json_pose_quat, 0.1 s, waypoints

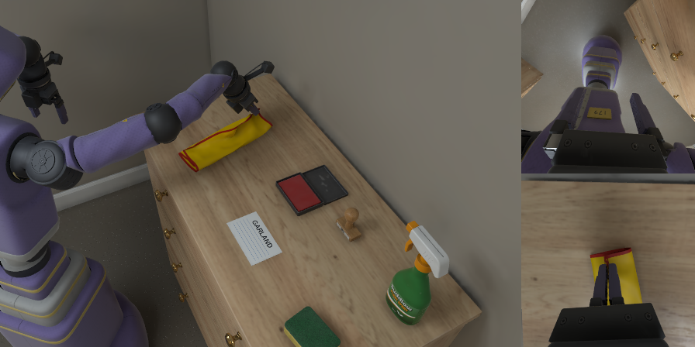R 482 -470 913, 40 -29 -87, -58 -82 1, 2. L 225 -35 988, 0 0 -100, 0 -100 0, 68. Camera -471 -773 1756, 65 19 -74, 30 -95 1
{"right": {"position": [0.482, -0.470, 0.913], "rotation": [0.082, 0.922, -0.290, 0.244], "gripper": 0.002}, "left": {"position": [0.225, -0.035, 0.988], "rotation": [0.001, -1.000, 0.000, 0.001], "gripper": 0.068}}

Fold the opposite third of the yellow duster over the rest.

{"right": {"position": [0.496, -0.459, 0.888], "rotation": [0.067, 0.935, -0.235, 0.258], "gripper": 0.000}}
